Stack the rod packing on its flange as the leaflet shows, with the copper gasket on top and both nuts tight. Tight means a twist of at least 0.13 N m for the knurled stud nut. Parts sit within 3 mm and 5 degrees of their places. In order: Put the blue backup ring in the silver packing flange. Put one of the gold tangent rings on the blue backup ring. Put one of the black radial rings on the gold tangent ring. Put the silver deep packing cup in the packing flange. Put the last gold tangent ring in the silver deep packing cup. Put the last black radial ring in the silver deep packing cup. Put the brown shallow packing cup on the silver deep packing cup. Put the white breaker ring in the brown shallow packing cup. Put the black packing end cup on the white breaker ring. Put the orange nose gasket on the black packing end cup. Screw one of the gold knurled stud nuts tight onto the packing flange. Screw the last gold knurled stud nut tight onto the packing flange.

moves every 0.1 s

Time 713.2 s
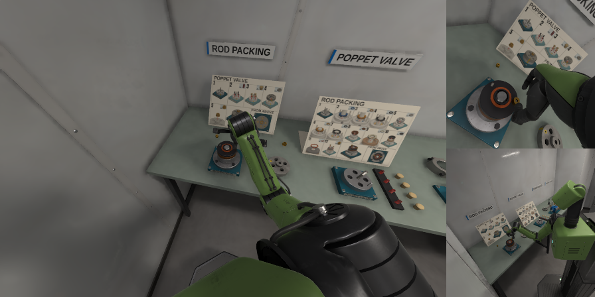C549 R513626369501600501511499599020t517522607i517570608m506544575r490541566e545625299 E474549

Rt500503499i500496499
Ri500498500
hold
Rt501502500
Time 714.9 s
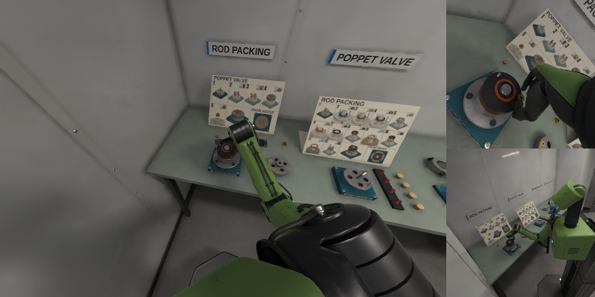C549 R514633369512599505490496599014t517526607i518568608m506544575r490540566e547628294 E474549

R500507499502493496500
hold
hold
R500500500t500501500i500499500
R501499500t500505500i500495500
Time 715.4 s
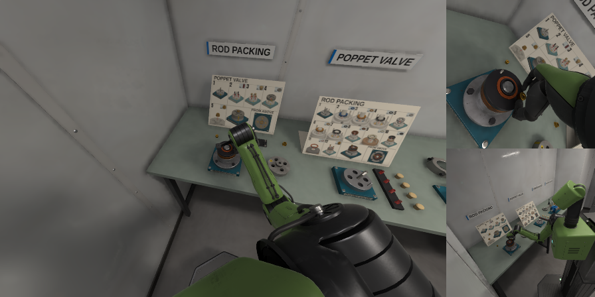C549 R514634369514599507486495599014t517526607i518567608m506544575r490540566e548629293 E474549

R501499499
Ri500495500
Rt500502500i500495500
Ri501495500
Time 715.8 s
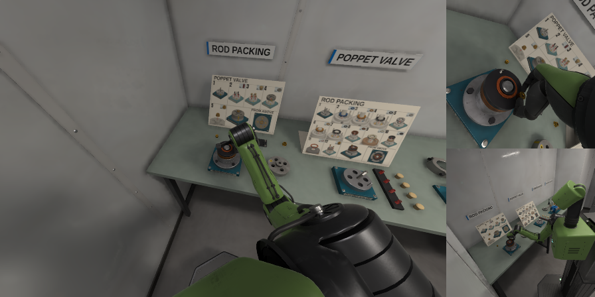C549 R514634369514599507486495599006t517531607i518561609m506544575r490540566e548629292 E474549

Rt500500498i500497498
Rt501507496i502491495m500500497r500500498
Rt502514492i503486491r500500497
Rt502516492i503484490m500500497r500500497
Rt502516492i503484491m500500497r500500497
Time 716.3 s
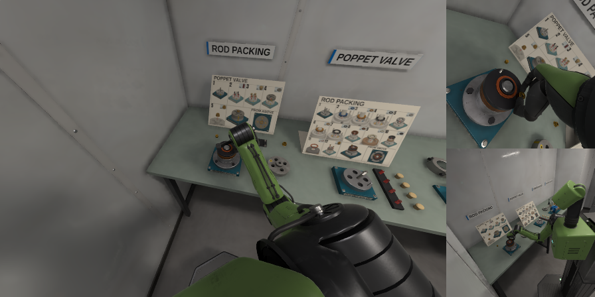C549 R514634369514599507486495599005t518532606i519560608m506544572r490540563e548629293 E474549

Rt501514494i502485492m500500497r500500497
Rt501516492i502483490m500500497r500500497
R500500500t501511494i502487492m500500497r500501497
Rt501512494i502486492m500500497r500501497
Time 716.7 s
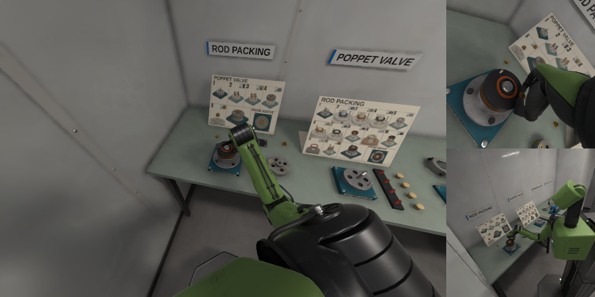C549 R514634369514599507486495599005t517532606i518560608m506544568r490541559e548629293 E474549

Rt501508496i502490495m500500497r500501497
Rt501507496m500500497r500501498
Rm500500497
Rm500501498r500501499
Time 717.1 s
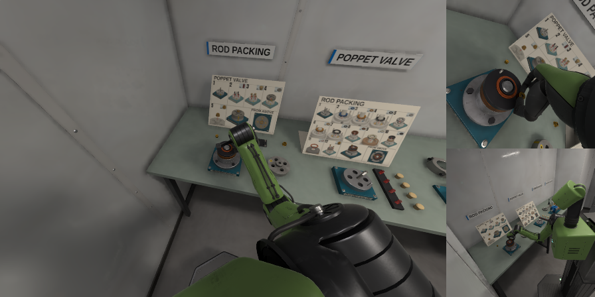C549 R514634369514599507486495599005t518532606i519560608m506544564r490542556e548629293 E474549

R500500498
R500500497
R501500495t501508496
R501499494t501510495i502488493
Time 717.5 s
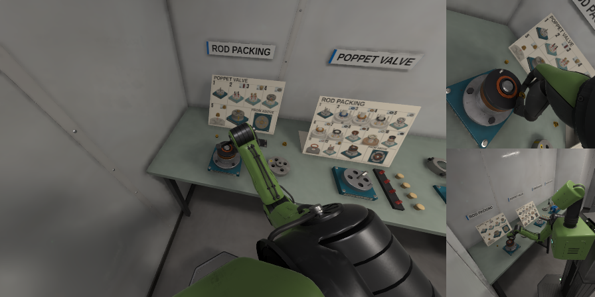C549 R514634368514599508486494599005t518533606i519561609m506545563r490543556e549629292 E474549

Rt501511495i502485492
Rt501512494i503483490
Rt502513493i504481488
Rt503515491i505479486
hold
Rt502515492i504480487
hold
R501500495
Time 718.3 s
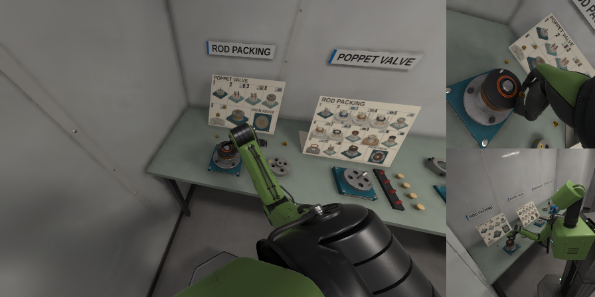C549 R514634368514599508486494599004t518534606i519562609m506545563r490543556e549629291 E474549

hold
R500500494
R500500493
hold
R500500493
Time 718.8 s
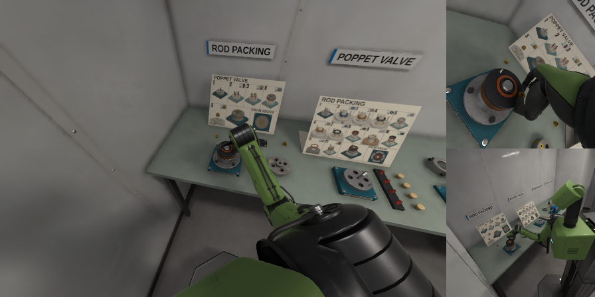C549 R514634368514599508486494599004t518535606i519563609m506545563r490543556e549629291 E474549

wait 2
Rt494507507i504478486
Rt494508507
Rt495508505i504478485
Rt498507501
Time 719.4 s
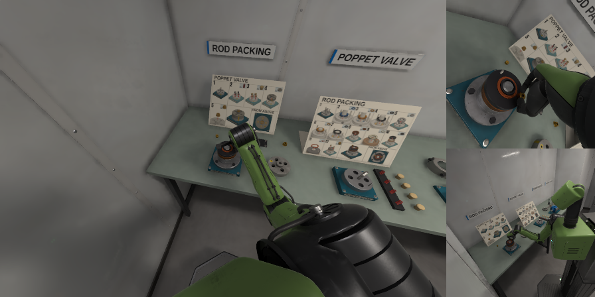C549 R514633368514599508486494599001t512536615i518559608m506545563r490543556e549629291 E474549

Rt499507500
Rt499504502
Rt498502502
Rt498501502
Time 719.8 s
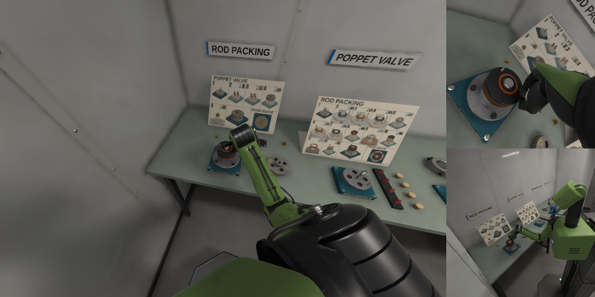C549 R514633367514599507486494599000t510543615i522541595m507545563r490543556e549629292 E474549

Rt499502502
Rt499503502
Rt500503502
Rt500502502
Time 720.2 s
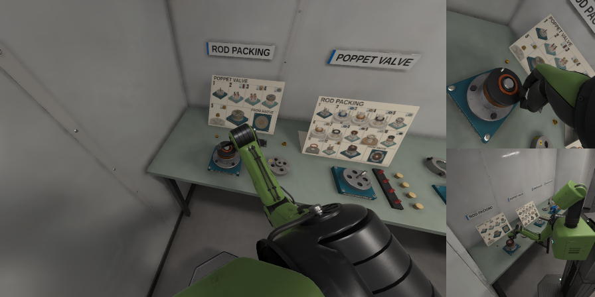C549 R514633367514599508486494599000t508545617i522541595m507545563r490543556e549629292 E474549

R500504502t500502502
hold
R501502501499501500500t500503501
R500497501499503501500t500503501
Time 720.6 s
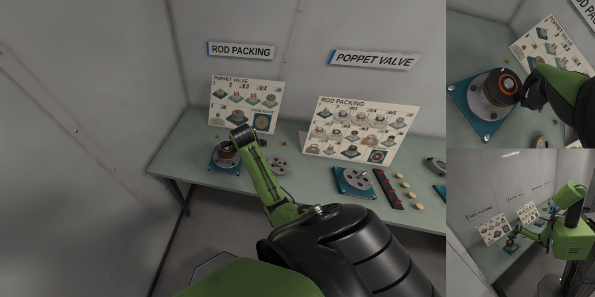C549 R515633367514599507487495599000t507547619i522541595m507545563r490543556e549629292 E474549

R500494501499504502500
R500492501500505502500
R500492500500504502500t500502500
R500493500t499503500
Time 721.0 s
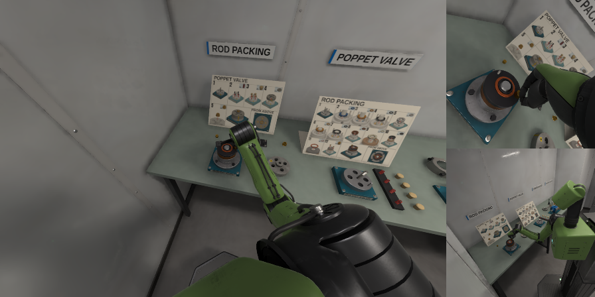C549 R515631367511599506493495600000t506548620i522541595m507545563r490543556e548628293 E474549

R500496500500501501500t499503501
hold
R500500500500500500500
R500500500
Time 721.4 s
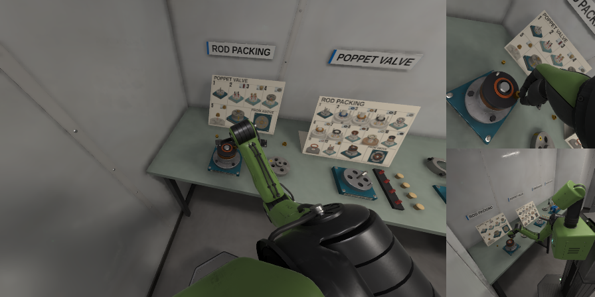C549 R515630367511599506494495600000t504546623i522541595m506546563r490543556e548628294 E474549

Rt503486503i497512508m500498511r500497511
R500500501500502501500t510462503i495527513
R500500503499504502500t510461499r500499508
R499499504498507504500t507475494
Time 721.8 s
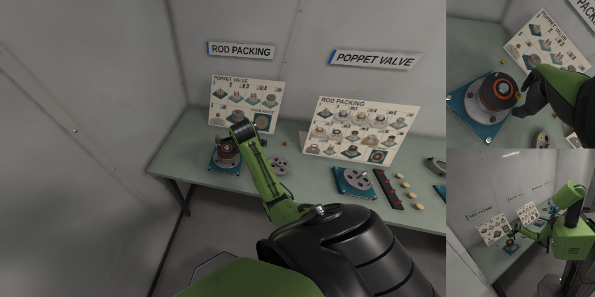C549 R515630367509599504497496600028t514512625i517566607m506544574r490540566e548628295 E474549

R499498505498509506500t502494489
R499497505498510506500t502507484
R500497505499508505500t501510487
R500498504499506503500t501510492
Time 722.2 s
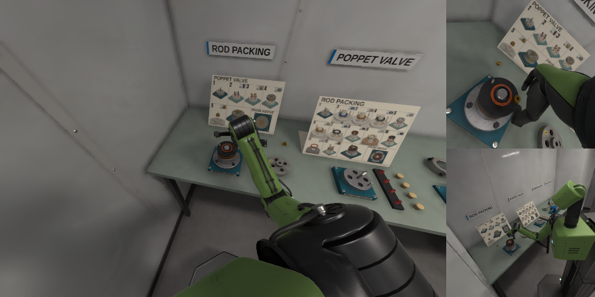C549 R514629369503600502509498600025t516516609i517568608m506544574r490540566e547626297 E474549

R500499502499504502500t501509497
Rt500500499i500498499
Rt500503499i501493497m500500498r500500498
Rt500503500i500501500m499500500r500499500
